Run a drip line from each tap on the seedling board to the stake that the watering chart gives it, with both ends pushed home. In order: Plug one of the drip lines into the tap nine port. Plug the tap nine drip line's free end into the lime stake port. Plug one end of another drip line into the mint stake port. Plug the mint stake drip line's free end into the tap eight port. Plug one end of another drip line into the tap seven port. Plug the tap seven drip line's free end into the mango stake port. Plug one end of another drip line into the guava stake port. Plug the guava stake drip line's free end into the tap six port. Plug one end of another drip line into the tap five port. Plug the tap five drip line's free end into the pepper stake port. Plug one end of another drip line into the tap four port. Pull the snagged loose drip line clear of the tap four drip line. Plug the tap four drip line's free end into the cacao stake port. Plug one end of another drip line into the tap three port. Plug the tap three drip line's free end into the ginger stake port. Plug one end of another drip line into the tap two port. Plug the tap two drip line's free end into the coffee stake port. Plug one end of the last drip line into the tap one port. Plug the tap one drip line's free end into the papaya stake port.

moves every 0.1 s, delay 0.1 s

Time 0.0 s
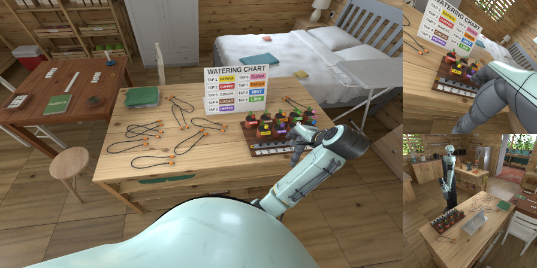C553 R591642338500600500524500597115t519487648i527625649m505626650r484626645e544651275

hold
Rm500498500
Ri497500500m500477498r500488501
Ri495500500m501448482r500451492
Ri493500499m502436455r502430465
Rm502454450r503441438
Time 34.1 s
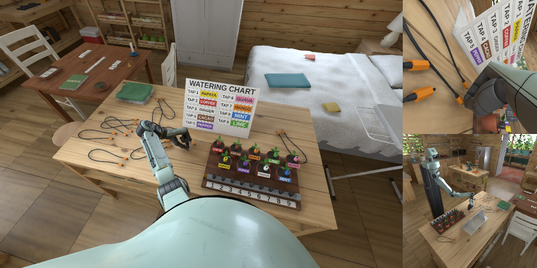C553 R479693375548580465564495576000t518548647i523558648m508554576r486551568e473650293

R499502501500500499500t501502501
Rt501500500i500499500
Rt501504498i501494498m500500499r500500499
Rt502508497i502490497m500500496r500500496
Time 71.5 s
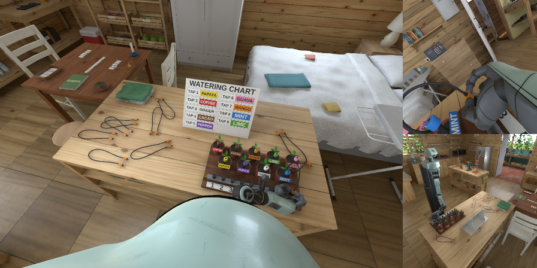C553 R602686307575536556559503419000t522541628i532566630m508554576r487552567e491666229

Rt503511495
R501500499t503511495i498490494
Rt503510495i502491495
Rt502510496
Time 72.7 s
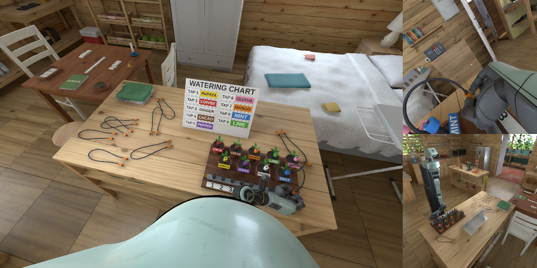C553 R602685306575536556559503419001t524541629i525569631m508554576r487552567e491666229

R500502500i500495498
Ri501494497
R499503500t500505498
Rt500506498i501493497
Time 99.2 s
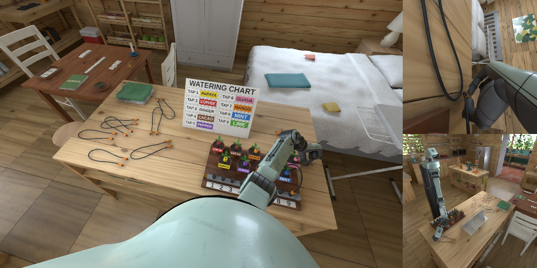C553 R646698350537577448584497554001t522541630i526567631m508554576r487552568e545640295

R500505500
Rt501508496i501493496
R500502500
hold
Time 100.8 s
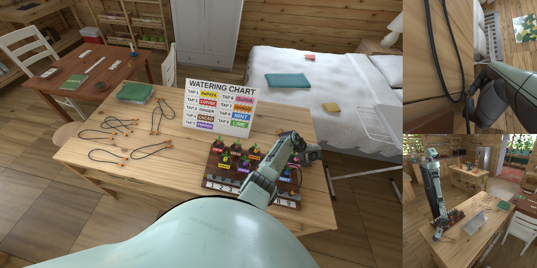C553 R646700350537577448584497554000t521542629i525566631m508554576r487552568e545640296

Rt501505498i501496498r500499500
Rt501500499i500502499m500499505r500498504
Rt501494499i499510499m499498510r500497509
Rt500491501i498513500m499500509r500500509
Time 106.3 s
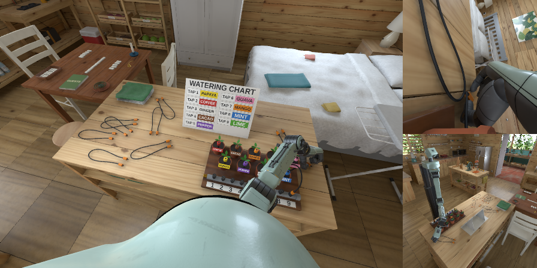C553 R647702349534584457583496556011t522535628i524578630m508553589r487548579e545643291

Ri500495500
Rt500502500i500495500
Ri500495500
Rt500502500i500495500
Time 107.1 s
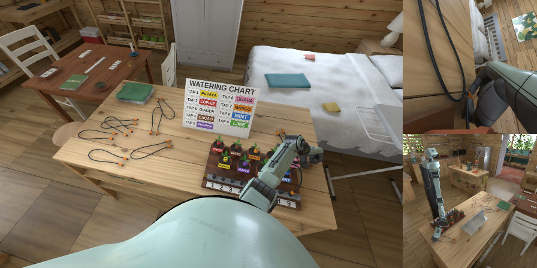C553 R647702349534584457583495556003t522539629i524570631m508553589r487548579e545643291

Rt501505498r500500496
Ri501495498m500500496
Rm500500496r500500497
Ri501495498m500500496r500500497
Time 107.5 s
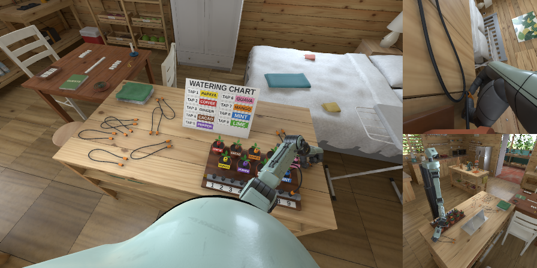C553 R647702349534584457583495556002t522539628i524569631m508553585r487548576e545643291

R499501499t500507497i501492496m500500496r500500497
R499499499t501510496i502489495m500500496r500501497
R500496500r500501497
R500493500t501508497i502492496m500500497r500501497
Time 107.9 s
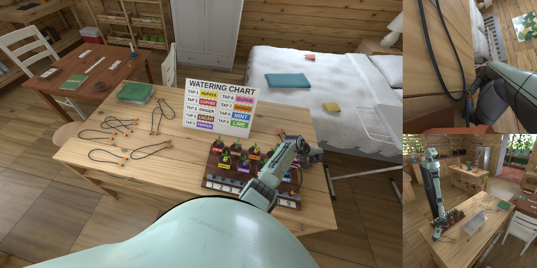C553 R647701349534584457583495556002t522540629i524569631m508553579r487549572e545643291

R500490500t500506498i501494497m500501497r500501497
R500489501
R500491501r500501498
Rr500502499
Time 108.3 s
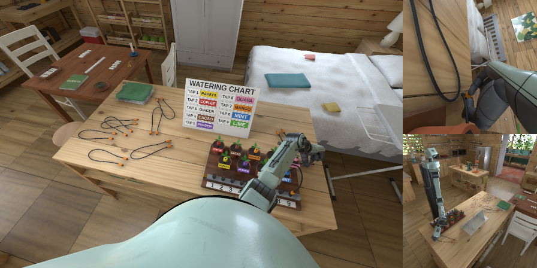C553 R647697349534584457583495556001t522540629i525568631m508554576r487550568e545644291

hold
hold
hold
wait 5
R500497499501500501500
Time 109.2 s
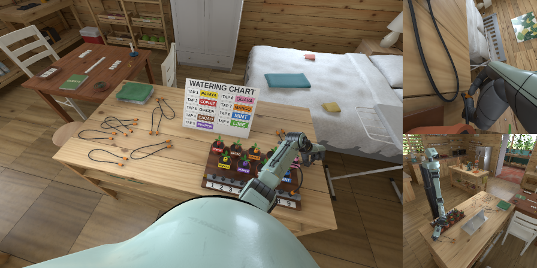C553 R647697349534584457583495556001t522540629i525567631m508554576r487552567e545643291

R501493499503500502500
R501491498506499504500
R501489498507498506500
R502486497509498508500
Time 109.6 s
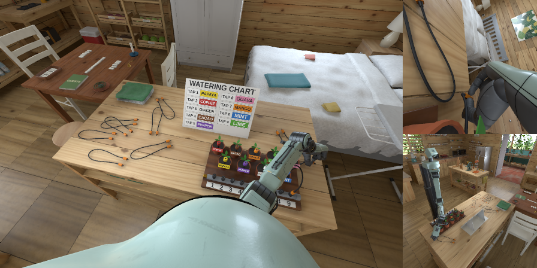C553 R647694349531588462582496557001t522540629i525567631m508554576r487552567e545644289

R503483497511498509500t501506497i501494497
R503483497511498509500t501507497i501493497
R503482497511497509500t501509496i501492496
R503482497510494509500t501510496i501491496
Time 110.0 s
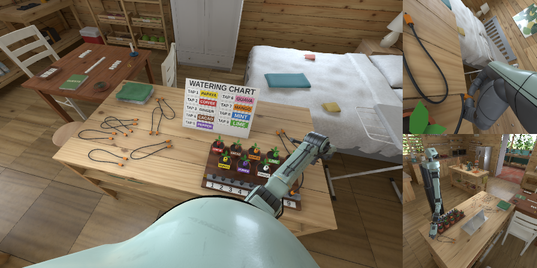C553 R648687348520595478581497559001t522540629i525567631m508554576r487552567e548645285

R503484497508492508500t501511495i502490495
R503486496507490507500t501512494i502490494
R502488496505488506500
R502490495504487506500t502512494
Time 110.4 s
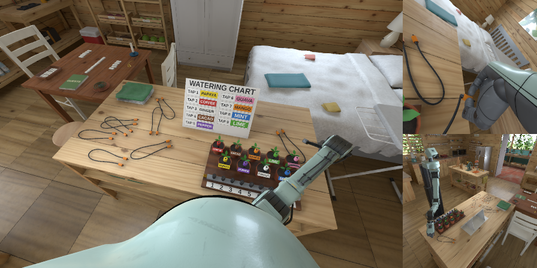C553 R648680347511599491572498569001t522540629i524567631m508554576r487552567e553644280

R502490495504487505500
R501490495504486505500
R501491495503486505500
R502492495503487504500
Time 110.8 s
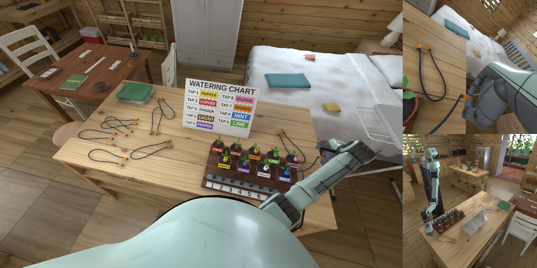C553 R649676346505600499556498583001t522540629i525567631m508554576r487552567e559641277

R502494496503487504500
R500499496502486503500
R500502496501486501500
R499506497501486500500
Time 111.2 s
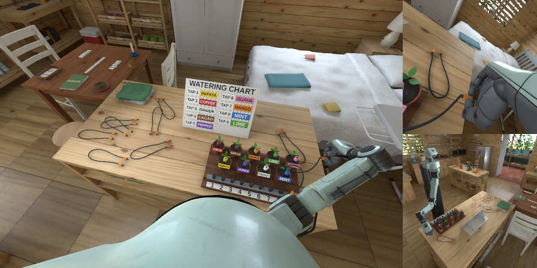C553 R649675344500600502537498593001t522540629i525567631m508554576r487552567e565637275

R499508498500486498500
R499510497500486497500
R499511497500486497500
R499512497500486497500
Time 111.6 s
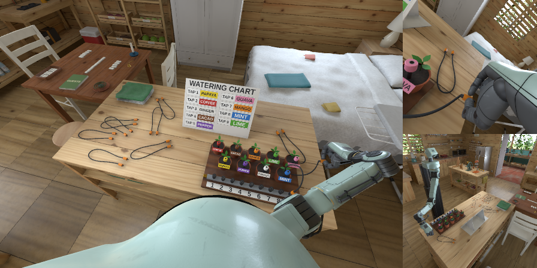C553 R648679343503600503516497599001t522540629i525567631m508554576r487552567e568634274

R499513497500486496500
R498517497499487495500
R498520498499489493500
R498523499501492489500
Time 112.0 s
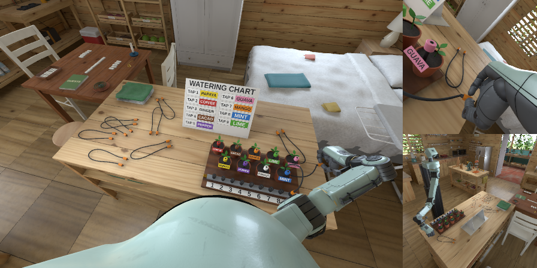C553 R648685342510599503495497600001t522540629i525567631m508554576r487552567e570633274

R498524498502495487500
R498522498501498488500
R498519500501499490500t501509495i501493496
R498515500501500492500t501506497i501495498
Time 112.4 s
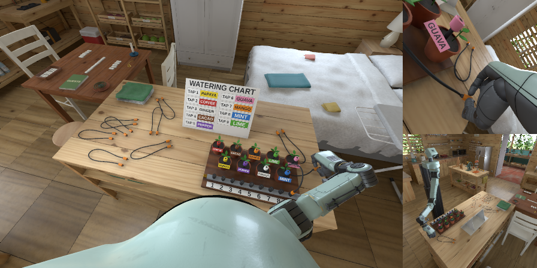C553 R648695342527596506488497599001t522540629i525567631m508554576r487552567e564640272

R499511500501500494500
hold
R500501500
hold
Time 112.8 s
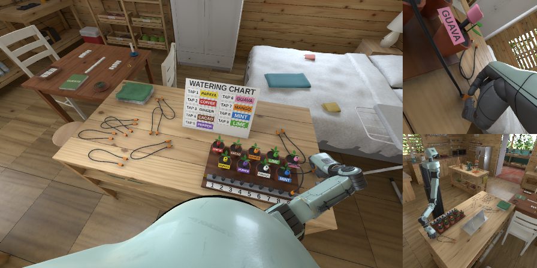C553 R648699342533594507488497599001t522540629i525567631m508554576r487552567e559644270

hold
Rt501504498i501496498
Rt500501499i500499499
Rt500499500i500501500
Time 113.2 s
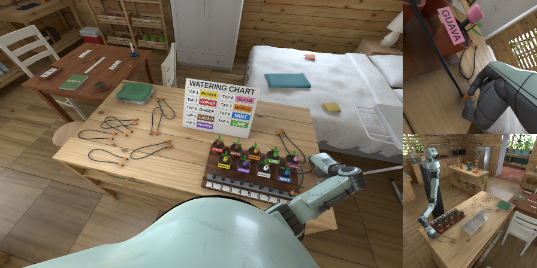C553 R648699342533594507488497599001t522540629i525567631m508554576r487552567e559644270

hold
Rt500499500i500502500
Rt500497500i499505500m500499504r500498504
Rt500494500i499508500m500498508r500499506
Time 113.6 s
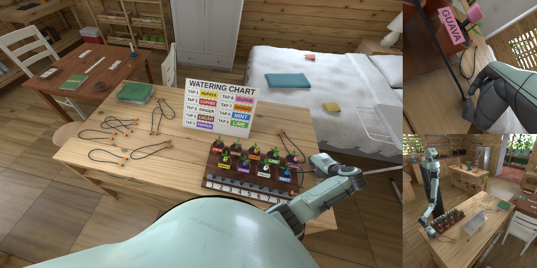C553 R648699342533594507488497599003t522539629i525569631m508554576r487552568e559644270

Rt500491501i498510499m500498509r500499506
Rt500494500i499507499m500500507r500499506
Rt500498500m500501506r500498505
Rt500501499r500498505
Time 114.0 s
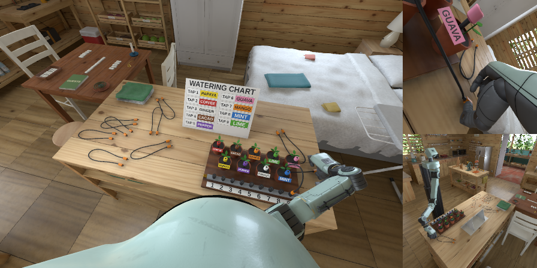C553 R648699342533594507488497599015t522531629i523579630m508552586r487550576e559644270

hold
Rm500500501
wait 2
R500500500500500498500
R500500500501500497500
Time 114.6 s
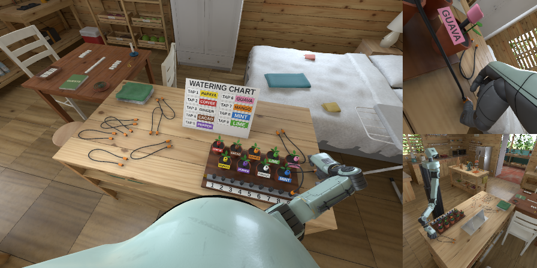C553 R648699342533594507488497599014t522533629i523580630m508553589r487548579e559644270

R501501500501499495500
R502501499501498493500
R502502499501498492500
R503502499502498491500
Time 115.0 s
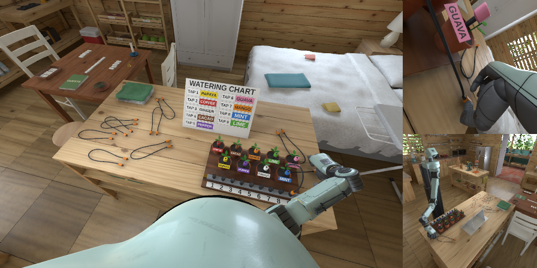C553 R649699342540591509486497599014t522533629i523580630m508553589r487548579e557646269

R503503499502498492500
R503502499501499493500
R502504499501499494500
R501504500501499496500
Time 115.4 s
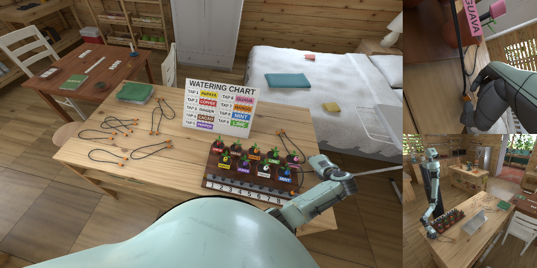C553 R650700342550586512483497598014t522533629i523580630m508553589r487548579e553649268

R501503500
hold
hold
hold
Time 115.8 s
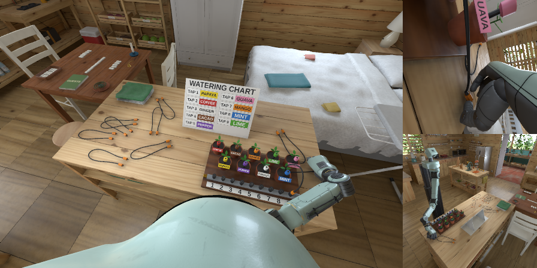C553 R651701342553584513482496598014t522533629i523580630m508553589r487548579e552649267

R499500500
R498500499
R498501499
hold
R500502500
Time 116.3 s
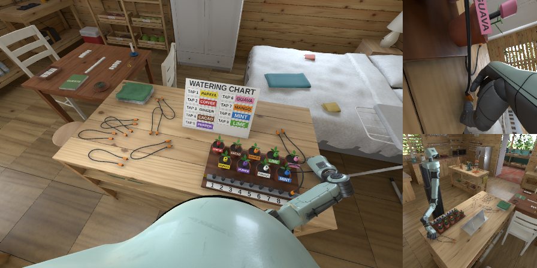C553 R650701341553584513482496598014t522533629i523580630m508553589r487548579e552650267

R500502500
hold
R500501500
R500502500
Rt501500501
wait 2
Rt501503500i501497500
Rt501504500i501495500
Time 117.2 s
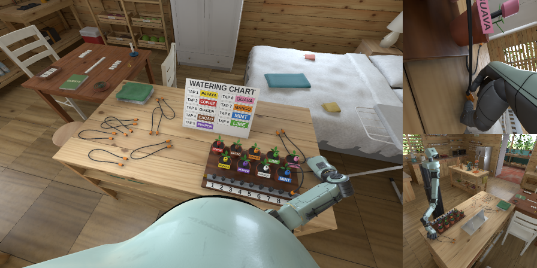C553 R651702341553584513482496598014t522533628i523580630m508553589r487548579e552650267

R500501501
Rt500503500i500495500
Ri500495500
hold
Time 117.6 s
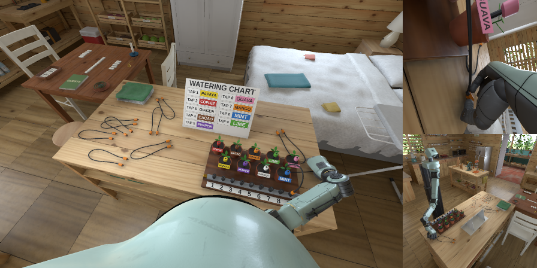C553 R651702342553584513482496598008t522537628i524575630m508553589r487548579e552650267

Rt500502500i500495500
Rt500503500
Ri500496500
R500502499t500499500i500499500
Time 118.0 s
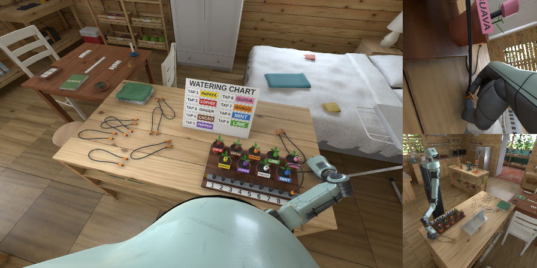C553 R651702342553584513482496598003t522539628i524570630m508553589r487548579e552650267

Rt500501499i500498499m500500499r500500499
Rt501502498i501497498m500500496r500500497
Rt501504499i501496499r500500496
Rm500500496
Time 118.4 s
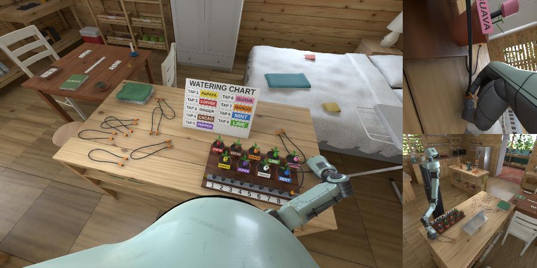C553 R651702342553584513482496598003t522539628i524570630m508553588r487548578e552650267

Rt500504499i500496499m500500496r500500497
R499501499t500505498i500495498m500500496r500501497
R500499499t501506498i501494498
R500496500i501493497r500501498
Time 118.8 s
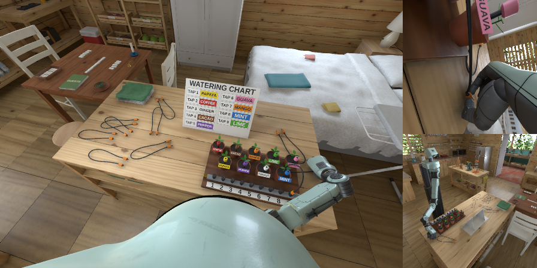C553 R650702341553584513482496598002t522540628i524569631m508553582r487549574e552650267

R500492500t501507497
R500490500t500508497i501492496m500500498r500501498
R500489500t500507497i501494497m500500497r500501497
R500491500m500500497
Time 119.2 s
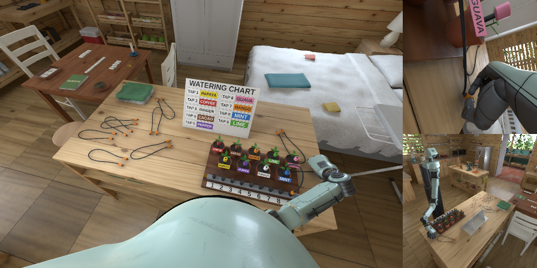C553 R650699341553584513482496598001t522540629i524568631m508553581r487550572e552650267

Rm500501497r500501497
R499499500
hold
hold
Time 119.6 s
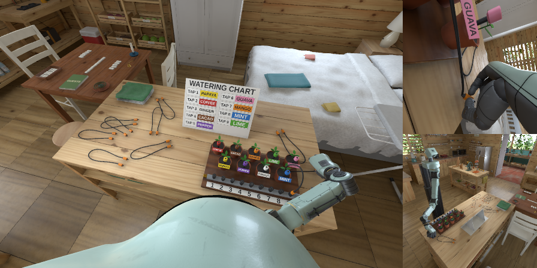C553 R650696341553584513482496598001t522540629i524568630m508554577r487551568e552650267

R500500500
hold
hold
hold
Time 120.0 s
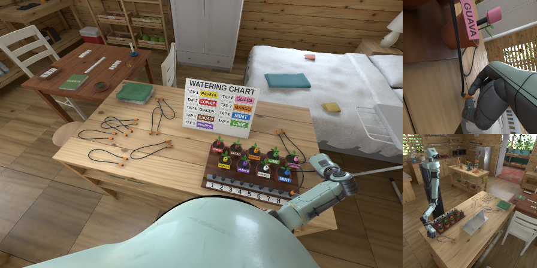C553 R650696341553584513482496598001t522541628i525568630m508554577r487551568e552650267

hold
hold
hold
R499499498499499501500
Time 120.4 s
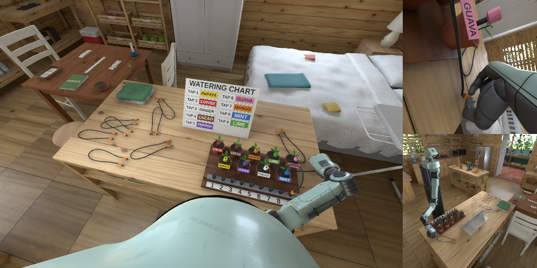C553 R650696341553584513482496598000t522541628i525568630m508554577r487551568e552650267

R499499495498498502500
R499499493497496503500
R498499492495494504500
R497497490494493506500t501507497i501494497m500500499
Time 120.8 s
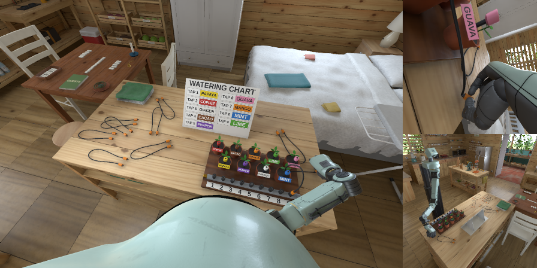C553 R650696339550586512479499598000t522541628i525567630m508554577r487551568e553649267

R497496487494493507500
R497499486494492507500t501508497i501492497
R496502486493491507500t502509496i502491496
R496504486493492508500t502511495i502490494
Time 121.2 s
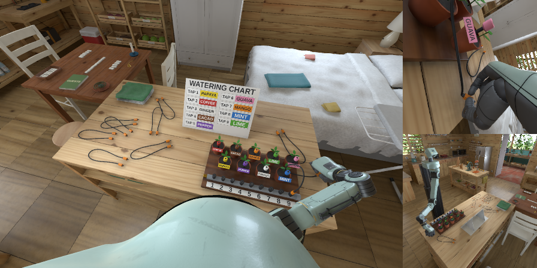C553 R648696334541591510467505594000t522541628i525567631m508554576r487551568e559645267

R496506487493492508500t502512494i502489493
R497506489494493506500t501513493i502488492
R498505491495494505500t502514493
R498504492496496504500t502512494i502489494
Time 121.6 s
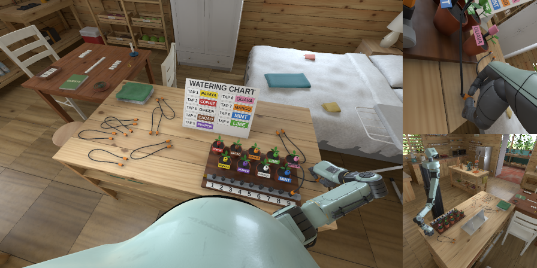C553 R645699328531595505455510589000t522541629i525567631m508554576r487551568e566639268

R499502494498497503500t502510495i502491495
Rt502509495i502492495
R499501499t501506497i501495497r500501499
R499501500499500500500
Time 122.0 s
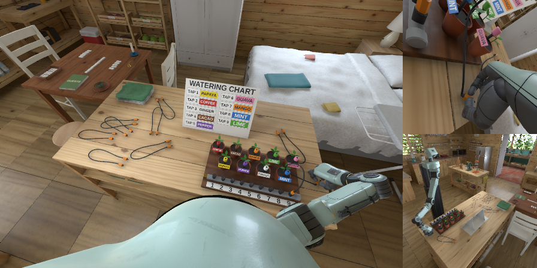C553 R645700326526596503450511586000t522541629i525567631m508554576r487551568e569636268

Rt501508496i501493496
Rt501507497i501494497
Rt501505498i501496498
Rt500502499i500499499
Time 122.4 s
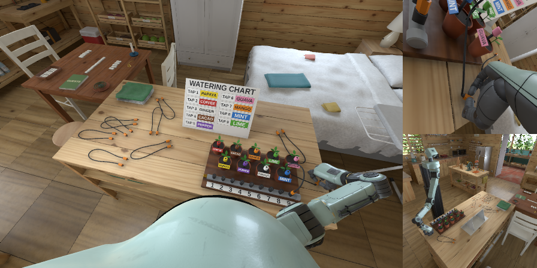C553 R645700326526596502450511586000t522541629i525567631m508554576r487552567e569636269

Rt500499500i500501500
hold
Rt500498500i500501500
Rt500498500i500502500
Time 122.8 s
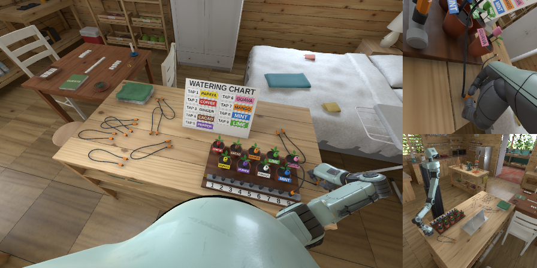C553 R644700326526597502450511586001t522540629i525568631m508554576r487552567e569636269

Rt500497500i499504500m500500501r500499501
Rt500494500i499508500m500499507r500498506
Rt500492501i498510500m500498509
Rt500495500i499507500m500499509r500499506
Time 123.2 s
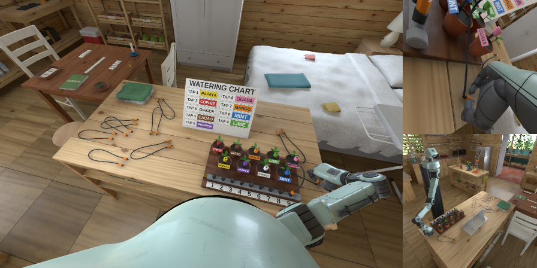C553 R645700326526596502450511586008t522536629i524574631m508553580r487550570e569636269

Rm500500507r500499506
Ri500501500r500499506
Rt500501500r500499505
hold
